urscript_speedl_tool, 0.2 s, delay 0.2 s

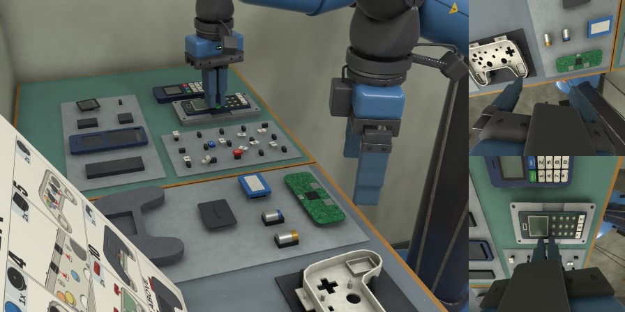R -32 407 886, 0 100 0, 87 0 49, 9. L 158 338 532, 0 100 0, 8 0 100, 94. Camera 448, 1 51 86, 100 -1 0

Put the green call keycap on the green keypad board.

speedl(in_tool([0.037, 0.027, 0.026, -0.01, 0.00, 0.27]), a=5) # right
rq_move(237) # right
speedl(in_tool([0.000, 0.000, 0.000, 0.00, 0.00, 0.00]), a=5) # left
rq_move(0) # left
